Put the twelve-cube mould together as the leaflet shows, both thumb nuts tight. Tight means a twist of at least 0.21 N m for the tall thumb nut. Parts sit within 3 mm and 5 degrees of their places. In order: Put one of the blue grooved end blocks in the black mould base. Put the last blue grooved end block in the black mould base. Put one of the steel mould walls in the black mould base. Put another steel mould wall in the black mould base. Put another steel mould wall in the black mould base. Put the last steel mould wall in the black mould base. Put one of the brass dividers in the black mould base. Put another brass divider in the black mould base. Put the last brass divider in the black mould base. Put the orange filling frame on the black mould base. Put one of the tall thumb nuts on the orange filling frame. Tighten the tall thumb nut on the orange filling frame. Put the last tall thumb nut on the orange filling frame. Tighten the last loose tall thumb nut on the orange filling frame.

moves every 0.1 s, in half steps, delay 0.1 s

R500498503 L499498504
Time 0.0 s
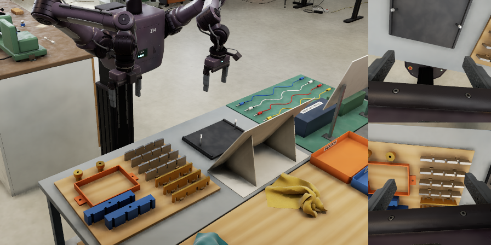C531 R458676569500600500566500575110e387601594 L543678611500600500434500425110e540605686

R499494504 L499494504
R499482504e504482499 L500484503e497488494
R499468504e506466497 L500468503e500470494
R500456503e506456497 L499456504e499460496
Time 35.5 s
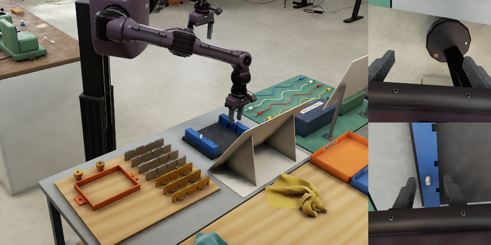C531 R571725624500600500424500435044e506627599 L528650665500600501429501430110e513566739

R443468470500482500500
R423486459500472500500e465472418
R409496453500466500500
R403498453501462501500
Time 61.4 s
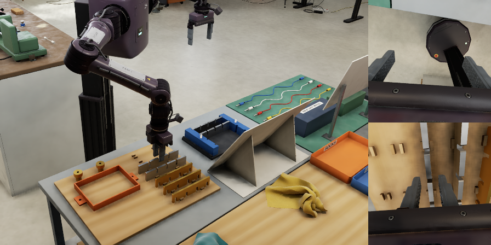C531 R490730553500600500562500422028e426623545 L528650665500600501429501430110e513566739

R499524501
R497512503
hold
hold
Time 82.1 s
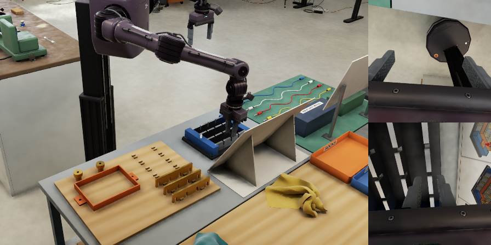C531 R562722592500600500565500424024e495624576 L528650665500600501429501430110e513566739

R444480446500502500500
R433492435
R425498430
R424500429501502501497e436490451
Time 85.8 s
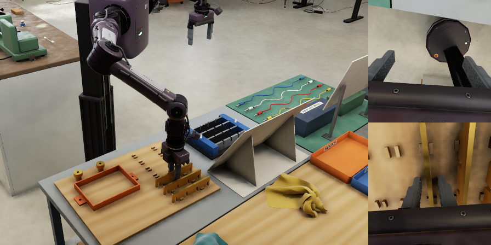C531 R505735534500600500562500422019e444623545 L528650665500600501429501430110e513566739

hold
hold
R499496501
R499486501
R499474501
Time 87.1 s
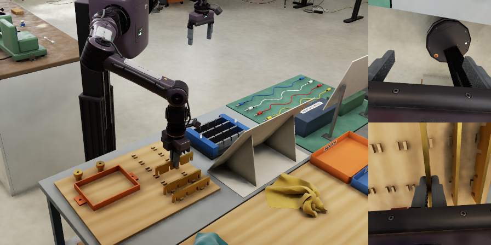C531 R505722534500600500562500422006e439621544 L528650665500600501429501430110e513566739

R502486507500506500500
R507476515500516500500
R517474534499522499500
R529480550499528499500
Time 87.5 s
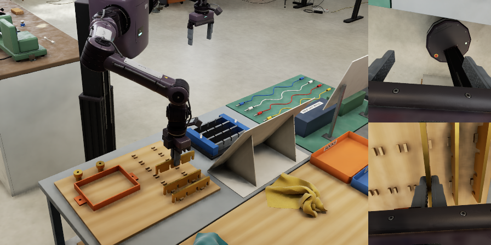C531 R506720536500600500555500417006e440620544 L528650665500600501429501430110e513566739

R542486569500530500500
R552492581501532501500
R556494585500538500500
R554494585500544500500e567498515
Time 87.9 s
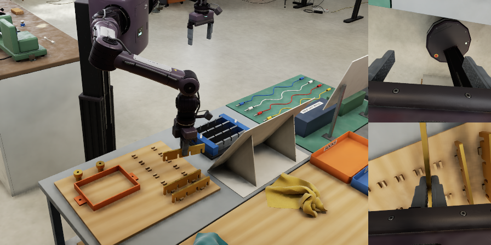C531 R515718548500600500537500407006e447620545 L528650665500600501429501430110e513566739

R551496586501548499500e571500519
R555498584500552497500e573504526 Le503504497
R554500585499552499500
R554496585500552500500
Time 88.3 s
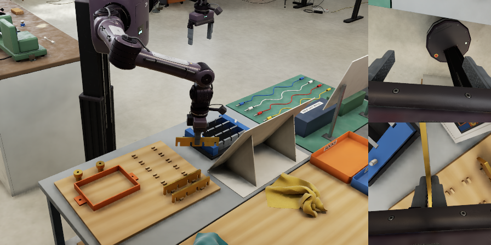C531 R528718567500600500502500400006e462620549 L528650665500600501429501430110e513565739

R555492587500552500500
R554498588500550500500
R556498588500548500500e577498558
R555498587500546500500e575496564
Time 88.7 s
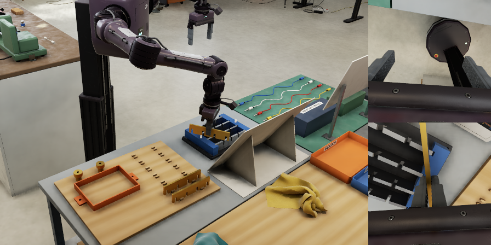C531 R541718585499600500463500407006e477623558 L528650665500600501429501430110e513566739

R554494583500542497500e566496564 Le501502496
R545496577499538499500e560496564
R542496569499530499500e552502564
R538502559501522499500e542512557
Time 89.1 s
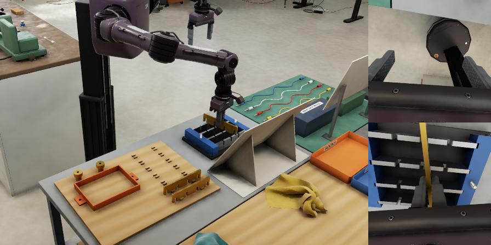C531 R553718603499600500435499424006e492622571 L528650665500600501429501430110e513566739

R528510546501518499500
R519516532500514500500
R510516518
R503512508
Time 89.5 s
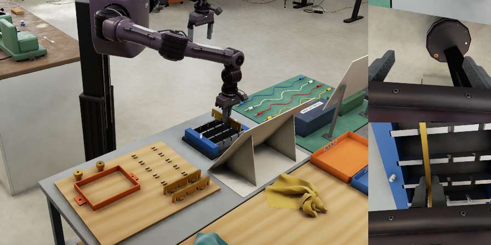C531 R560721613499600500425500434006e499625581 L528650665500600501429501430110e513566739

R499506501
hold
hold
hold
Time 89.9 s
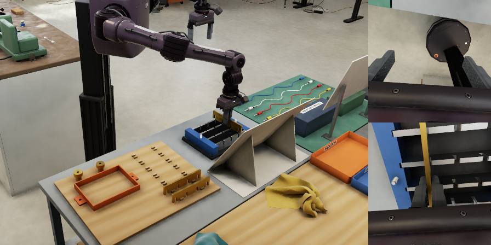C531 R561723614500600500425500434006e500626583 L528650665500600501429501430110e513566739

R496502501499502499500
R496510501
R496518501
R497522500
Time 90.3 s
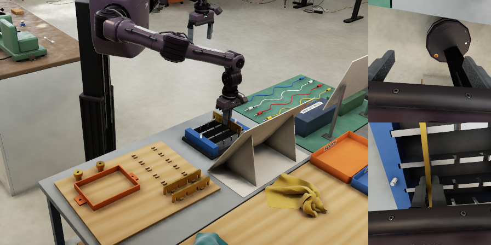C531 R560725614500600500424500435006e499627583 L528650665500600501429501430110e513566739

R499520499
R499514499
R497506500
R494502500
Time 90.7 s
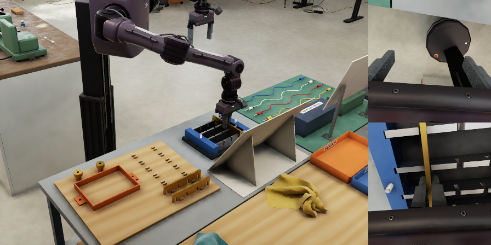C531 R560730614500600500424500435006e500630584 L528650665500600501429501430110e513566739

R494502500
R494504503
R496508501
R497512500
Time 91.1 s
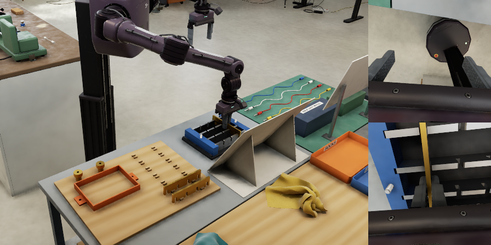C531 R560730615500600500424500435006e500630584 L528650665500600501429501430110e513566739

R497518500
R497524500
R497530500
R497520500500502500500
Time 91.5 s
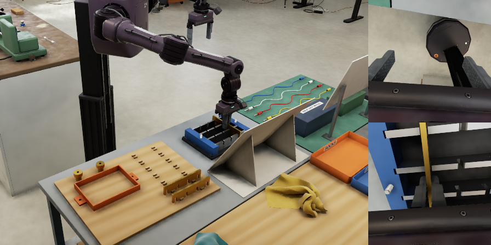C531 R560732615500600500424500435005e500631585 L527650665500600500429501430110e513566739

hold
hold
R496498501
hold
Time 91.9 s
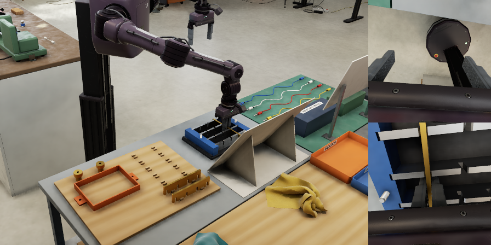C531 R561734614500600500424500435006e500632585 L528650665500600501429501430110e513566739

R497500500500500500516
hold
hold
hold
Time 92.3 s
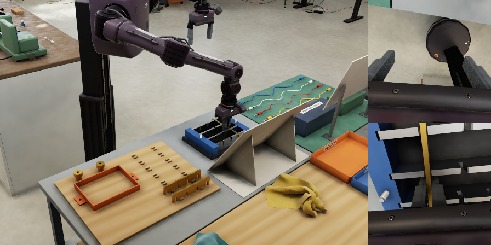C531 R560735615500600500424500435006e500632585 L528650665500600501429501430110e513566739

hold
hold
R496496501
R496484501
R497468500
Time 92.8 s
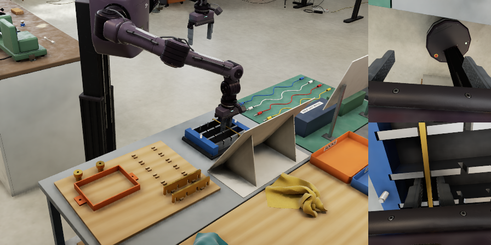C531 R560735614500600500424500435022e500633585 L528650665500600501429501430110e513566739

R497450500
R494436497
R490436482500496500500
R481448465500488500504
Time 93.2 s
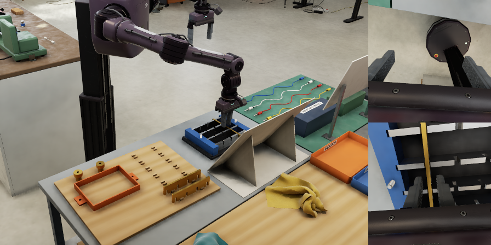C531 R560725614501600500424500435022e499627582 L528650665500600501429501430110e513566739

R468468441500478500500
R458484423500468500500e460476444
R451494410501460501500e452478443
R448496407501454501500e448480444
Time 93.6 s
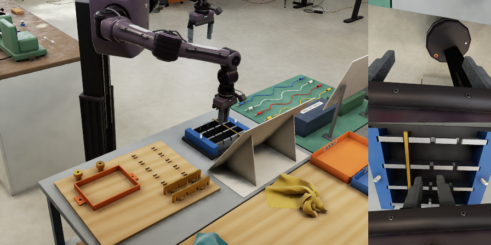C531 R554717602501600500435500424026e491621571 L528650665500600500429500430110e513566739

R445498407500450500500
R445500405497448500500
R446502403499446501500
R449500403500444500500
